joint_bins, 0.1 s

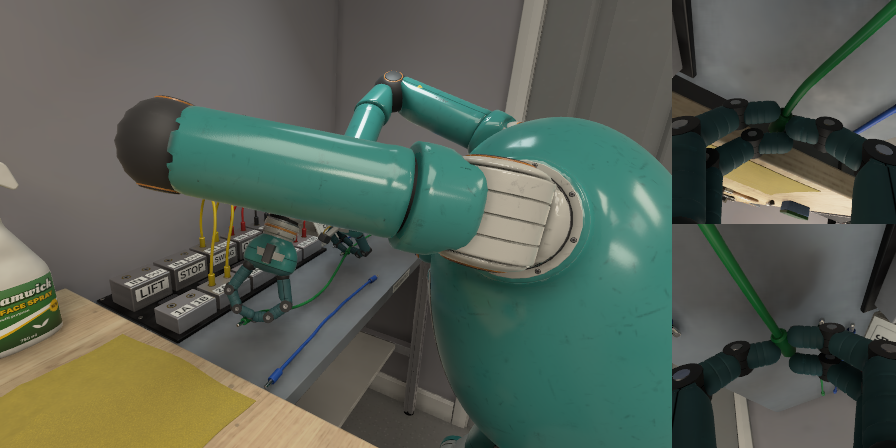R joints 127 41 -111 120 -87 85 -66, 392 -152 895, 13 -49 -86, 95 -19 26, 5, tips 0 -11 129, 12 10 131, -12 11 130. L joints 111 54 -96 120 -93 99 -67, 404 208 896, 5 50 -86, -91 -34 -25, 0, tips 0 10 130, 12 -11 132, -12 0 127. Torso joints 441. Base. Camera 27 624 1262, 44 -84 -33, -88 -47 3

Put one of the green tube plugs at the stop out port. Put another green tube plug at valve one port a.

128 128 128 128 128 128 128 0 128 128 128 128 128 128 128 128 128 127 128 128 128 127 128 128 0 128 129 129 128 127 129 128 128 129 128 128 128 128
